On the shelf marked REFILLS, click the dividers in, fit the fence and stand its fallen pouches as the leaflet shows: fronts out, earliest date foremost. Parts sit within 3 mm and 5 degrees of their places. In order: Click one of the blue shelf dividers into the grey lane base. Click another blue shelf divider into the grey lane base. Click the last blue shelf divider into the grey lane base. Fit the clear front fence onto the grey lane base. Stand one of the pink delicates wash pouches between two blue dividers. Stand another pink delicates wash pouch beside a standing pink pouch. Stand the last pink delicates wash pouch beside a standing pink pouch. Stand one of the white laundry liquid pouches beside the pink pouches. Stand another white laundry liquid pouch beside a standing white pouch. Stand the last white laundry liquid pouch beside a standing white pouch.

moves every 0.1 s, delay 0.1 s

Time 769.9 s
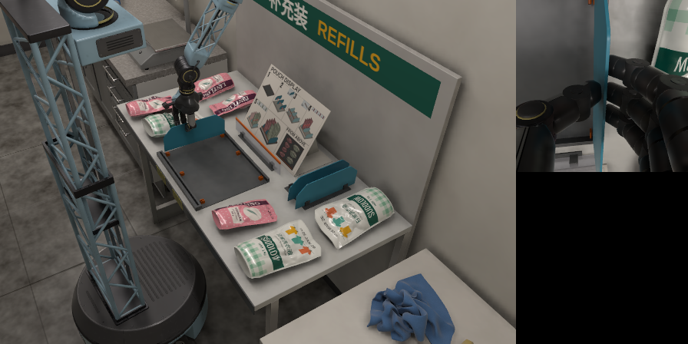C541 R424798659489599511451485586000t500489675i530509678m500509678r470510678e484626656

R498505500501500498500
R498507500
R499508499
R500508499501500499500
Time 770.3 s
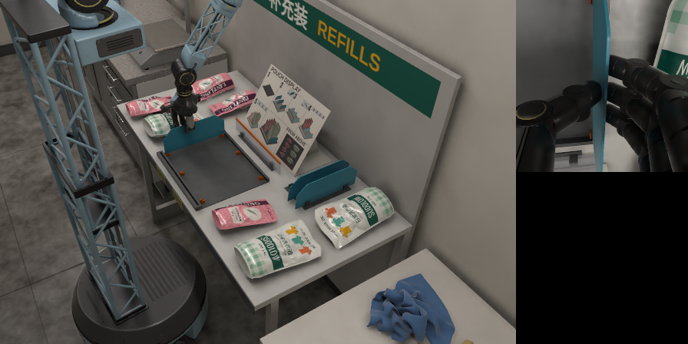C541 R424800659492599512450485586000t500489675i530509678m500509678r470510678e484630656

R500507498
R500504498
hold
R499502501
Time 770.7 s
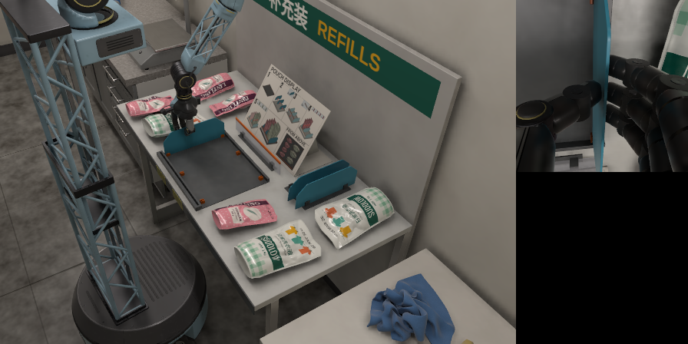C541 R424803658493599513450485586000t500489675i530509678m500509678r470510678e484633656

R498502503
R499501502
R500501501
hold
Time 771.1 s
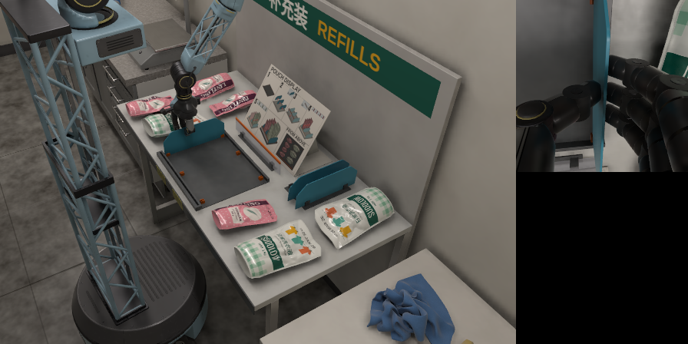C541 R423803658493599513451485586000t500489675i530508678m500509677r470509678e484633656

hold
R500503501
R500504501e500505499
R500504501e500505499
Re500504500
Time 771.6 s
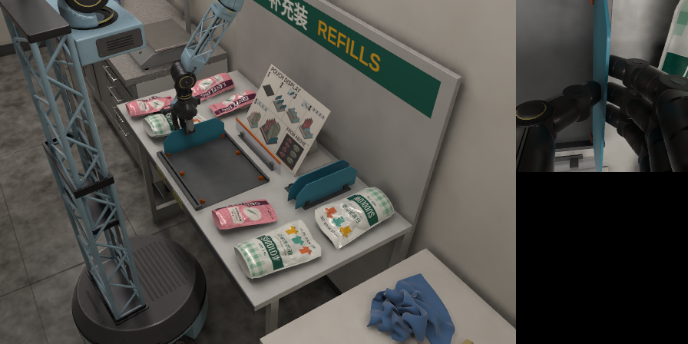C541 R424803658493599513450485586000t500489675i530508678m500509677r470509678e484633656

hold
hold
hold
R500504501500500500500t500513494i500491497m500492497r500489495
Rt500505498i500497499m500497499r500496498
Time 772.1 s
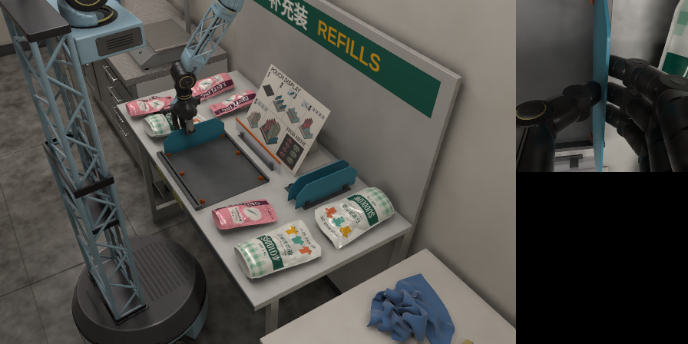C541 R424803658493599513450485586000t500489675i530509678m500509677r470509678e484633656

Rt500499500i500501500m500501500r500501500
hold
R500504501t500499500i500501500m500501500r500501500
Rm500501500r500501500
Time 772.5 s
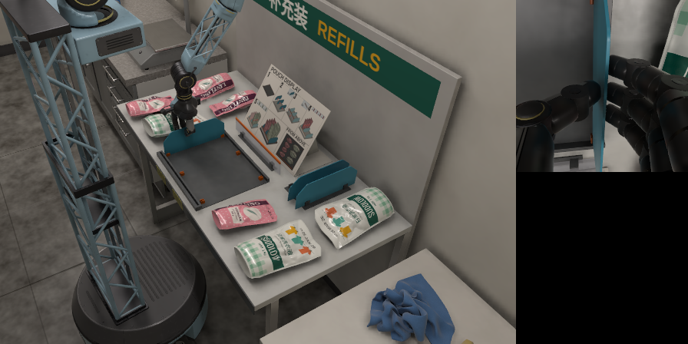C541 R424803658493599513451485586000t500487675i530510678m500511678r470511678e484633656

Rt500498500i500503500m500503500r500503500
Rt500493500i500508500m500507500r500507500
Rt500489500i500509500m500508500r500508500
Ri500507500
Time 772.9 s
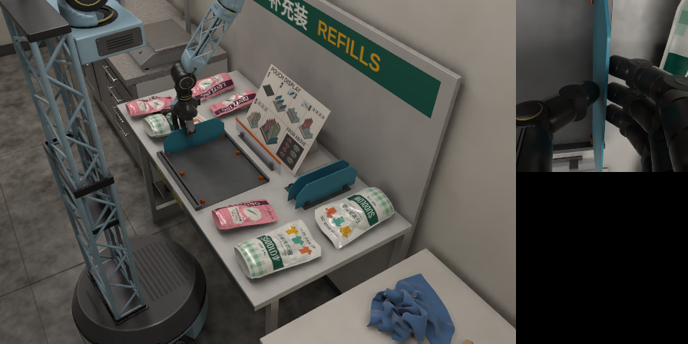C541 R424804659493599513450485586006t500484675i530513678m500514678r470514678e484634656

Rt500496501
Rm500502501r500502500
Ri500501500m500501500
Rm500501500
R500499500
R500495499
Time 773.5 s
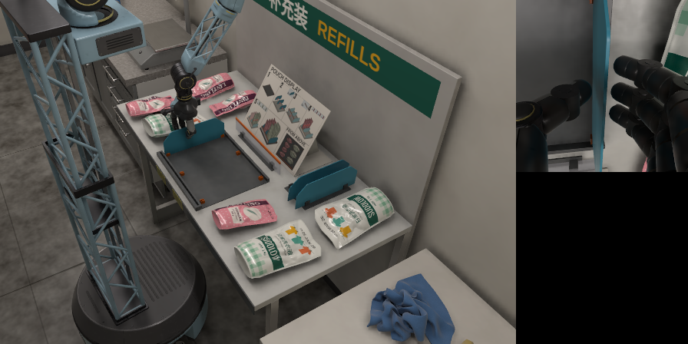C541 R424804659493599513450485586020t500477676i530520678m500520678r470521678e484634656

R499488499e501489499
R500477499e500477500
R503468498499500500500e500465499
R514466491498500499500e502459492
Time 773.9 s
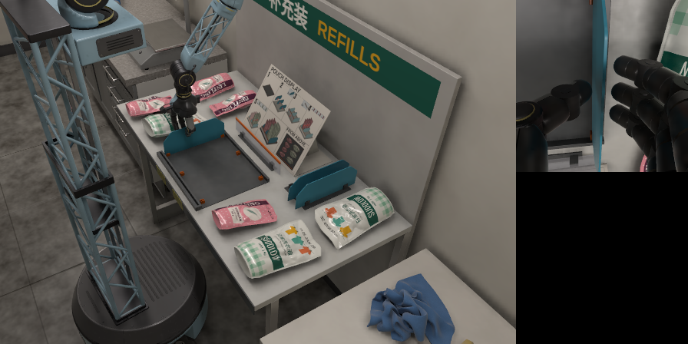C541 R423799658493599513450485586020t500477676i530520678m500520678r470521678e484629656

R526471481498500499500e506460482
R537482470498500499500e511469469
R543491464e515478459
R545497462e516484454
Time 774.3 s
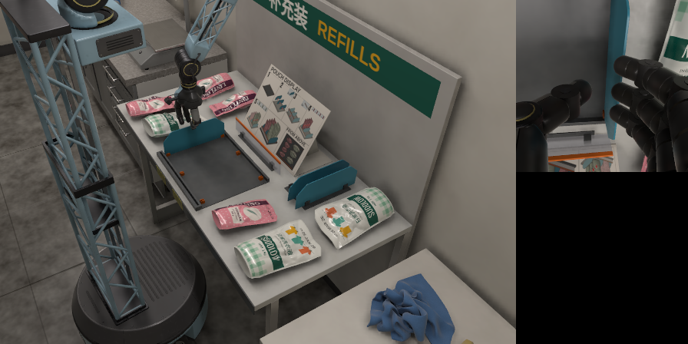C541 R432787651494599510450488586020t500477676i530521678m500521678r470521678e486614649

R545497463e514484453
R544499462499500500500e512487453
R544499461e510487453
R544498461499500499500e508488454
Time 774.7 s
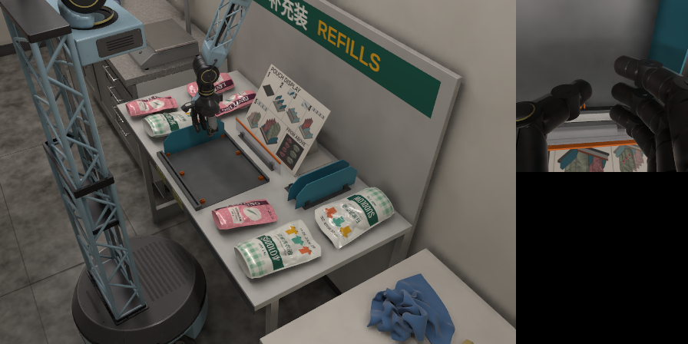C541 R450786636494599510450488586020t500477676i530521678m500521678r470521678e492608629

R544498462
R545498464
R545499464499500500500
R545498464
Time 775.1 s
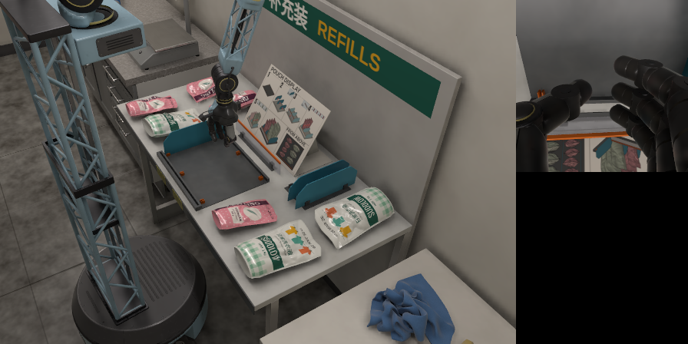C541 R468786620495599509450490586020t500477676i530521678m500521678r470521678e494603610

R546498464
R545498464499500499500
R544498464
R545498464
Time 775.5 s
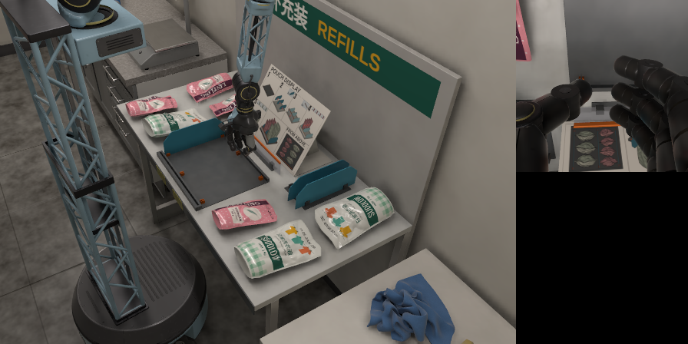C541 R486785605495600508450490586020t500477676i530521678m500520678r470521678e494600593

R547498464499500499500
R549499469
R550500476499500499500
R553502484499500499500e501512488
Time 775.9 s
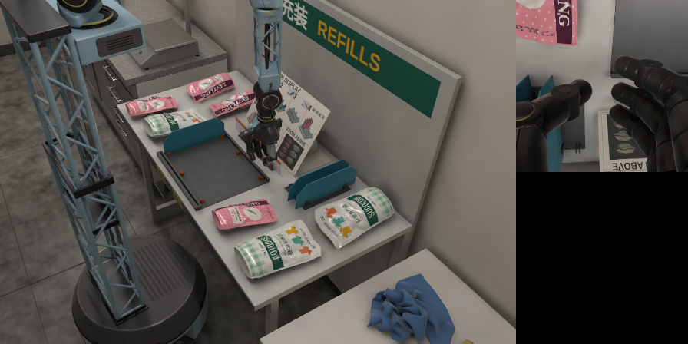C541 R505784590495600507449492586020t500477676i530521678m500520678r470521678e492600578

R557503491498500499500e503516498
R558505499e504520503
R557507505e505524506
R555506513
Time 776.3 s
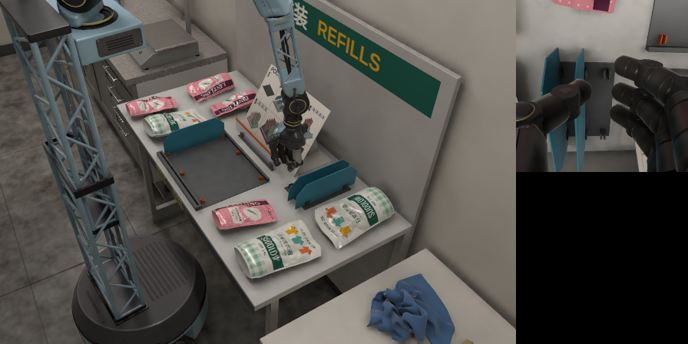C541 R527786585495600505449493586020t500477676i530521678m500521678r470521678e493607574

R552507519
R545507520
R537506518
R525504512
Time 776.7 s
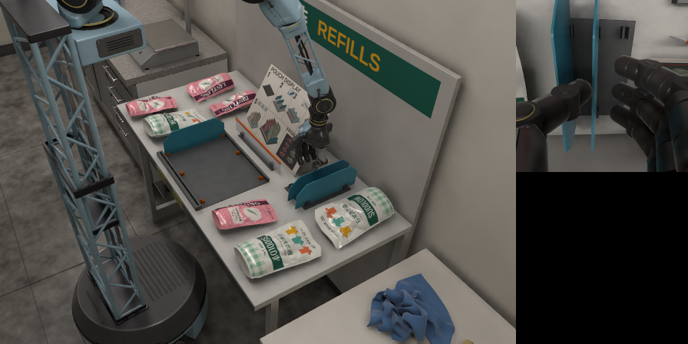C541 R548788591495600505449493586020t500477676i530521678m500521678r470521678e495618578

R515503508
R507501505
hold
hold
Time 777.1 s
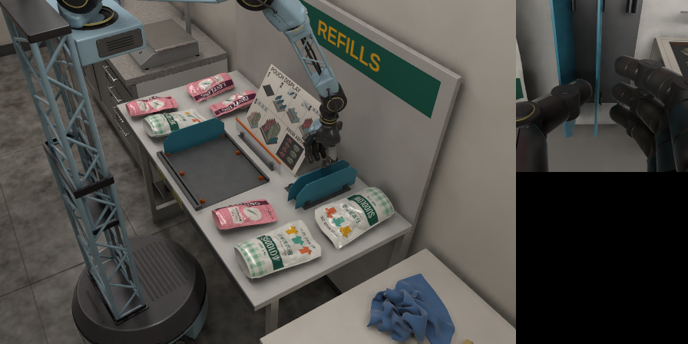C541 R556790595496600505449494586020t500477676i530521678m500521678r470521678e496623581

hold
hold
R500504500
R501510500
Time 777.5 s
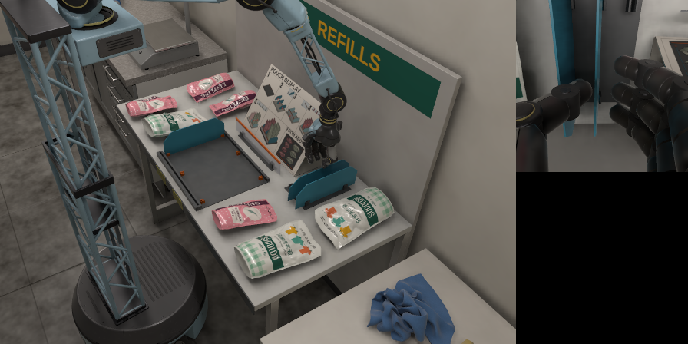C541 R556790595496600505449494586020t500477676i530521678m500521678r470521678e496623581

R501518499
R502522499
R502520499
R501516500
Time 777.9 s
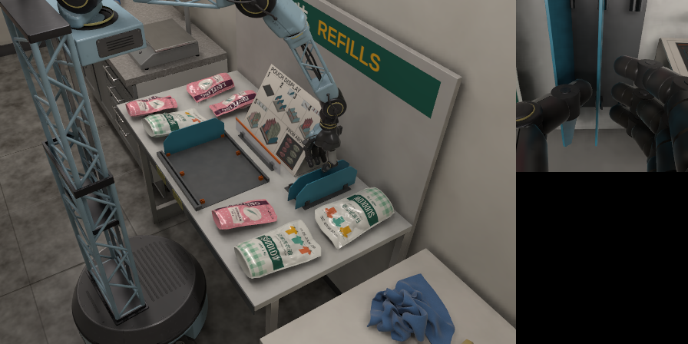C541 R556796595496600505449494586020t500477676i530521678m500521678r470521678e496630581

R500512500
R499510500
hold
R500502500
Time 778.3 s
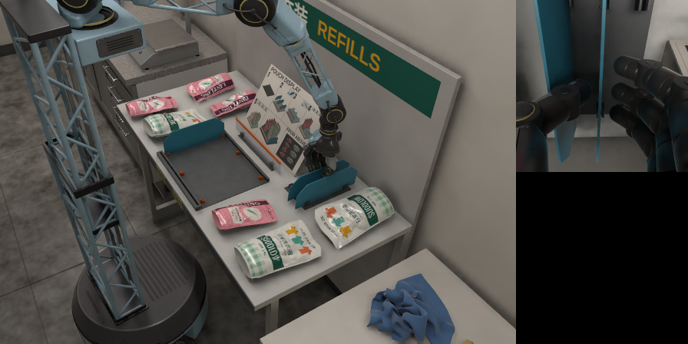C541 R557801595496600505449494586020t500477676i530521678m500521678r470521678e496635582

hold
hold
Rt500502500i500498500m500499500r500498500
Rt500505500i500495500m500495500r500495500
Rt500505500i500495500r500495500
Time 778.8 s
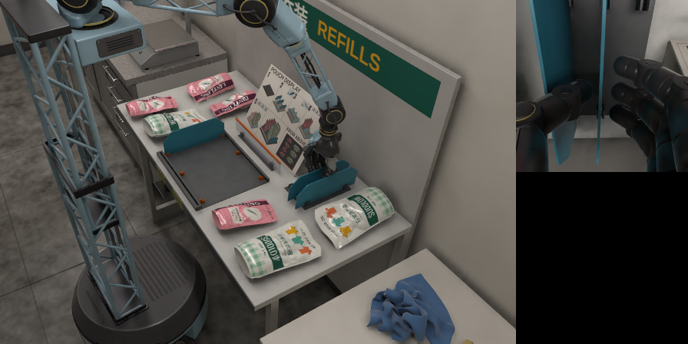C541 R557802595496600505449494586019t500478676i530520678m500520678r470520678e496636582

Rt500505500i500495500m500495500r500495500
Rt500505500i500495500m500495500r500495500
Rt500505500i500495500m500495500r500495500
Rt500505500i500495500m500495500r500494500
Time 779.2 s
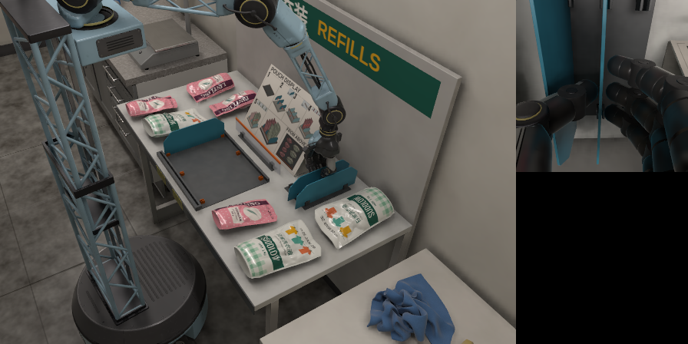C541 R557802595496600505449494586006t500484676i530513678m500514678r470514678e496636582

Rt500505500i500495500m500495500r500494500
Rt500501500i500499500m500498500r500498500
Rt500508496i500496498m500497498r500496498
Rt500517491i500492496m500493496r500492495
Rt500523488i500489495m500490495r500488494
